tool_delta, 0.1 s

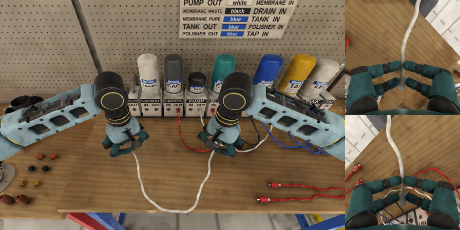R 141 433 285, 1 100 1, -78 0 62, 1, tips 19 -8 109, 19 9 109, -19 13 109, -19 -13 108. L -135 431 284, -1 100 1, -79 0 -61, 1, tips 19 8 109, 19 -9 109, -19 -13 109, -19 13 109. Base. Head 0 45. Camera 570, 0 71 71, 100 0 0

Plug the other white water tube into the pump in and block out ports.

R500500500500500500499t500503498i500497497m500497498r500503498 L500500500500500500499t500497498i500504498m500503498r500497499 B504492501 E500499
